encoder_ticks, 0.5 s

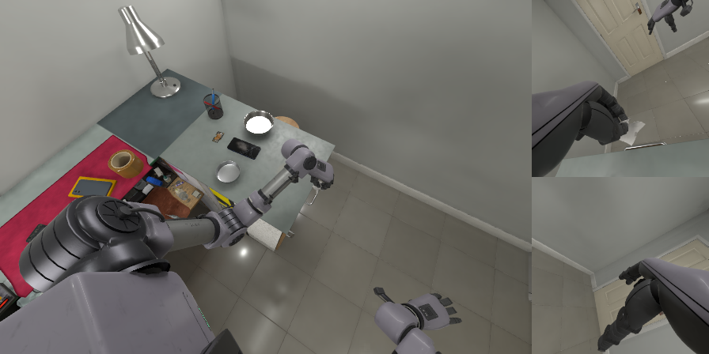R joints 0 15 100 150 50 -154, 534 -364 217, 26 -49 -83, 89 -21 40, 96, tips 15 -12 123, 26 105 124, 5 106 125, -16 106 122, -40 102 103. L joints 20 -2 92 33 -82 -47, 564 149 261, 8 -12 -99, -61 78 -14, 0, tips 16 -42 123, 21 -56 125, 5 -55 124, -12 -43 56, -28 -40 51. Torso joints 575. Base. Camera 199 48 967, 28 34 -90, 78 -63 0
2048,2217,3187,3753,2620,295,96,15,-12,123,26,105,124,5,106,125,-16,106,122,-40,102,103,2273,2026,3099,2419,1111,1509,0,16,-42,123,21,-56,125,5,-55,124,-12,-43,56,-28,-40,51,575,0,0,2048

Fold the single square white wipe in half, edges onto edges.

2047,2218,3187,3754,2621,295,96,15,-12,123,26,105,124,5,106,125,-16,106,122,-40,102,103,2360,2025,2973,2527,1036,1329,0,16,-47,121,21,-52,124,5,-52,123,-12,-43,57,-28,-40,51,575,0,0,2048
